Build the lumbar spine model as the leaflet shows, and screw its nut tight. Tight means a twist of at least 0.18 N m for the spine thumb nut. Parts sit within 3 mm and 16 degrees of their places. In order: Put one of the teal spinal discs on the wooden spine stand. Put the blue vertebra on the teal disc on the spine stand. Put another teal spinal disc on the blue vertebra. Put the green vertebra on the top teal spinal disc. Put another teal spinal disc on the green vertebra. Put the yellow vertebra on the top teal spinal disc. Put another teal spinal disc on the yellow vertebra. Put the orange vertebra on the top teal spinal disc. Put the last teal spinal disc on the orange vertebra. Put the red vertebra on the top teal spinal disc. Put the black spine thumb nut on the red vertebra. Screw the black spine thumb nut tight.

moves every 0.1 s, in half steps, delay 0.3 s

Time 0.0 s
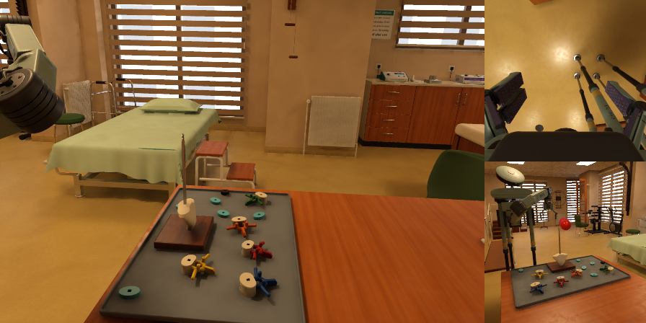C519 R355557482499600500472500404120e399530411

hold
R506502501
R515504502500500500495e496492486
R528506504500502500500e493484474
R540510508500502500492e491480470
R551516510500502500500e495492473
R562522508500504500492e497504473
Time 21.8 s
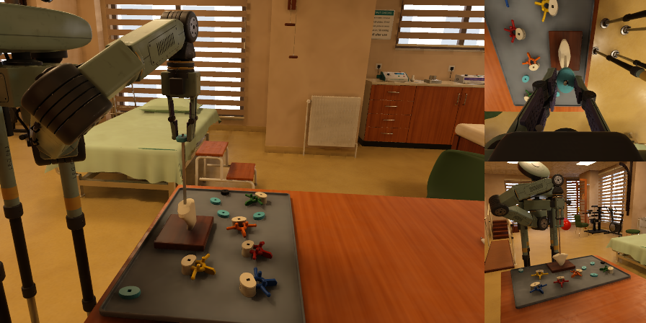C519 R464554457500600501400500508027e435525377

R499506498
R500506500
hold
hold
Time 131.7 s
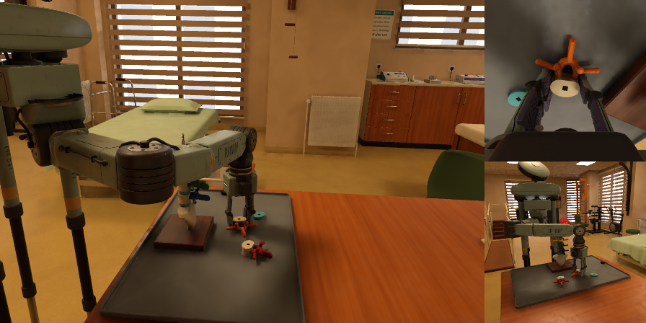C519 R500622469499600501408499461042e459556389

R500492500
R499490503
R498490501
R499492498
R499494498
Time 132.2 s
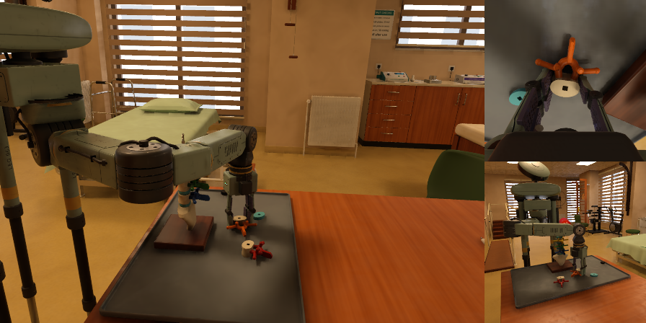C519 R500621469499600501408500461042e459556389

R500494500
hold
hold
hold
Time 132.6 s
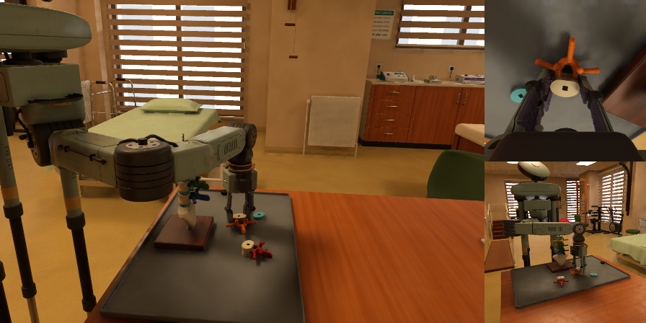C519 R500619469499600501408500461042e459555389

R500494500
R498486501500498500500
R500476500500494500500
R502470499498494501500
R501462497498494501500
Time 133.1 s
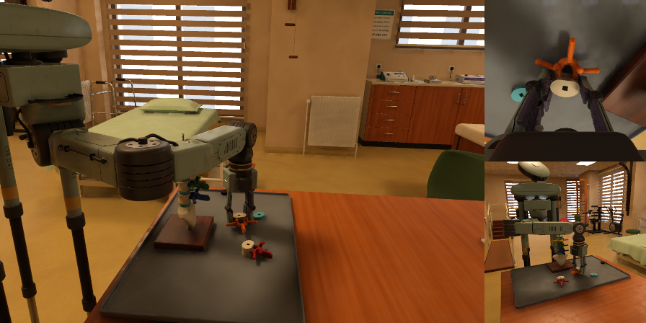C519 R500619469499600501408500461042e459554389

R499452498500492500500e497484499
R499440498500488500500
R502434499500488500500
R503430501500488500500
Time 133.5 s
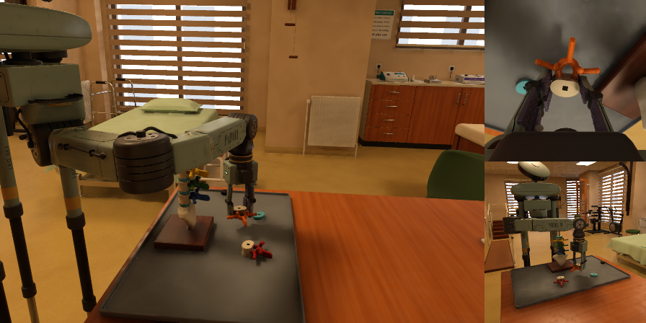C519 R500612469499600500410499457042e458551389

R501434502500488500500
R498434501500488500500
R497434499498486501500
R498434497498484501500
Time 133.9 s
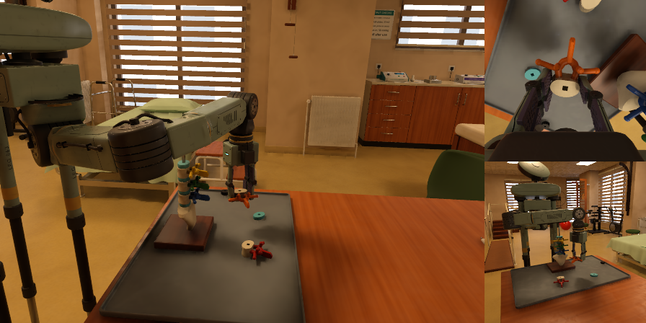C519 R500598469499600500414500449042e458545389

R498436497500480500500
R493436497500478500500e486450504
R487436499500476500500e482442504
R485434498500472500500
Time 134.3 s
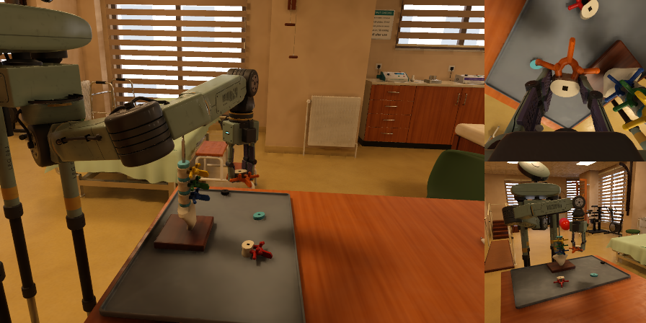C519 R500583468499600500420499440042e457538391

R485434498501468502500
R483438496499468503500
R482440494498466501500
R480440494500464500500
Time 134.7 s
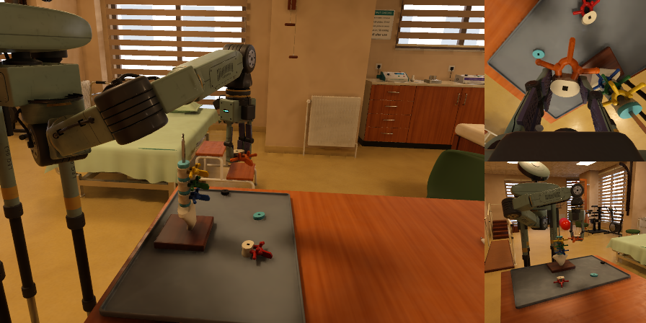C519 R497569468500600500433500426042e454529391

R477444493500466500500
R473446491498466501500e488478500
R470448490498464501500e475462497
R459460488500466500500e471472487
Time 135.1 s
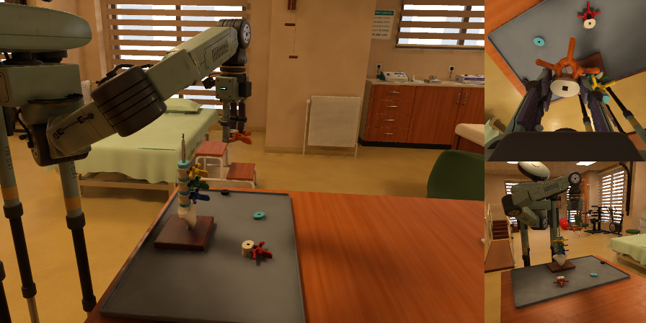C519 R493555467499600500455500411042e453526392

R450472484500470500500e476494480
R442486479500474500500e479508473
R440498476499478503500e464498468
R441504478499482503500e451486467
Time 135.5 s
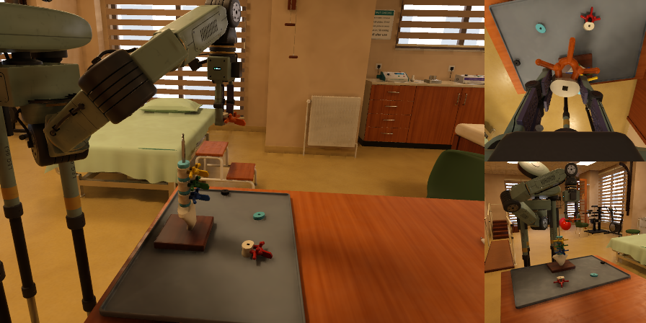C519 R486544464500600500480500402042e449520391

R443506481499484503500e460496471
R449508482501486502500
R459514483501488502500
R475520487
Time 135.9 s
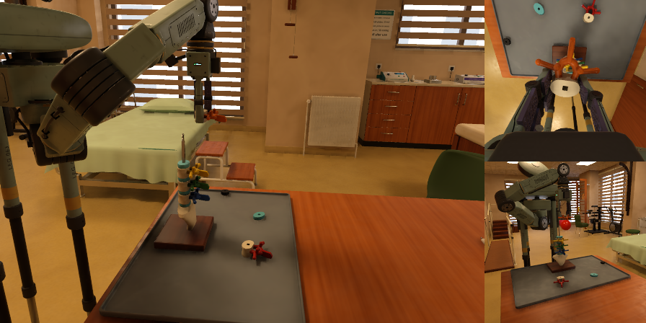C519 R474543460500600499497499400042e441519384

R490524495498496501500
R498522497e493504493
R501516497500500500500e484494493
hold
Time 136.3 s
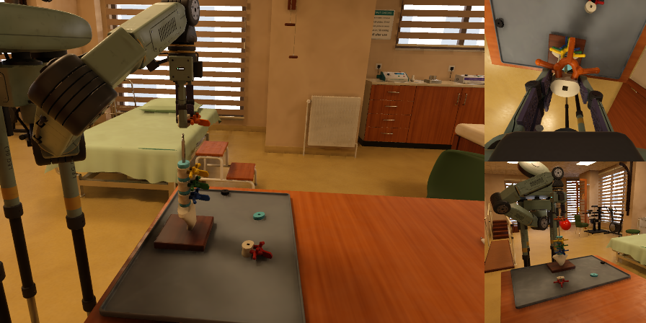C519 R465546456499600500506500400042e436523379

R500502500
hold
R500500500
hold
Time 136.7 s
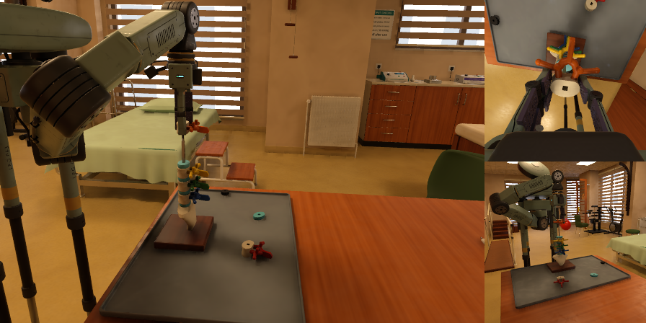C519 R464549456499600499507499400042e435523378

R498500501
hold
R498500501
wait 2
R498502501
R498506501
